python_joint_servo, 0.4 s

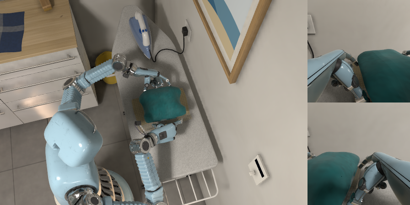R joints 57 22 -48 126 12 -89 99, 498 139 943, 1 64 -76, 100 -2 0, 74, tips 16 22 126, 16 156 128, 7 69 81, -9 63 71, -21 61 63. L joints 4 55 28 113 85 -66 25, 500 324 945, -1 -64 -77, -100 1 0, 73, tips 15 -22 126, 16 -156 128, 7 -69 81, -9 -63 71, -21 -61 63. Torso joints 309. Camera 289 -427 2337, 11 44 -89, 97 -26 -1
right.servo_j([0.996, 0.384, -0.838, 2.204, 0.212, -1.555, 1.728])
right.gripper.move(0.074)
right.move_thumb(0.016, 0.022, 0.126)
right.move_index(0.016, 0.156, 0.128)
right.move_middle(0.007, 0.069, 0.081)
right.move_ring(-0.009, 0.063, 0.071)
right.move_little(-0.021, 0.061, 0.063)
left.servo_j([0.075, 0.966, 0.495, 1.972, 1.489, -1.151, 0.443])
left.gripper.move(0.073)
left.move_thumb(0.015, -0.022, 0.126)
left.move_index(0.016, -0.156, 0.128)
left.move_middle(0.007, -0.069, 0.081)
left.move_ring(-0.009, -0.063, 0.071)
left.move_little(-0.021, -0.061, 0.063)
torso.move(0.309)

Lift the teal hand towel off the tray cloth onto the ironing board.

right.servo_j([0.906, 0.563, -0.745, 2.328, 0.311, -1.496, 1.693])
right.gripper.move(0.073)
right.move_thumb(0.017, 0.022, 0.126)
right.move_index(0.016, 0.155, 0.127)
right.move_little(-0.020, 0.061, 0.062)
left.servo_j([0.112, 0.948, 0.379, 2.134, 1.330, -1.111, 0.652])
left.move_thumb(0.016, -0.022, 0.126)
left.move_index(0.016, -0.155, 0.127)
left.move_little(-0.020, -0.061, 0.063)
